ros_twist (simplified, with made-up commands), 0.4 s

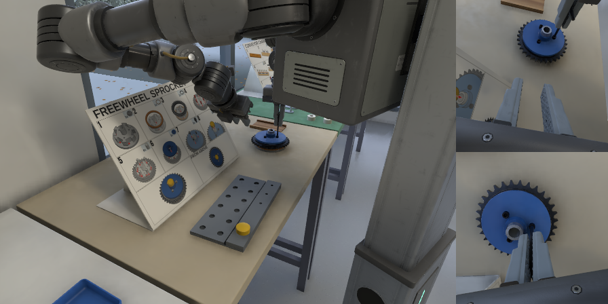R 393 -147 974, 0 0 -100, -85 -53 0, 5. L 374 38 1030, 24 -66 -71, -94 -34 0, 24. Base. Camera -264 600 1358, 70 -56 -45, -63 -78 0

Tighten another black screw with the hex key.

right_twist: {linear: {x: 0.000, y: 0.000, z: 0.000}, angular: {x: -0.02, y: 0.01, z: -2.23}}
right_gripper: {position: 0.000}
left_twist: {linear: {x: 0.000, y: 0.000, z: 0.000}, angular: {x: 0.00, y: 0.00, z: 0.00}}
left_gripper: {position: 0.024}
cmd_vel: {linear: {x: 0.000, y: 0.000}, angular: {z: 0.000}}
